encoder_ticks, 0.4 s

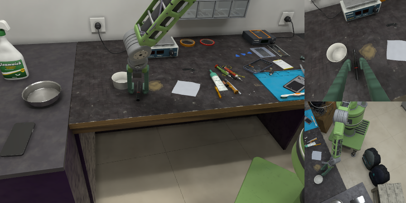R joints -8 73 71 -53 33 -72, 822 -37 25, 28 -40 -87, -82 -57 -1, 37. Torso joints 105. Camera 314 649 632, 42 -66 -62, -83 -56 4
1959,2883,2853,1444,2424,1231,37,105

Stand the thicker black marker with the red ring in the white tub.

1959,2883,2853,1444,2424,1231,7,105
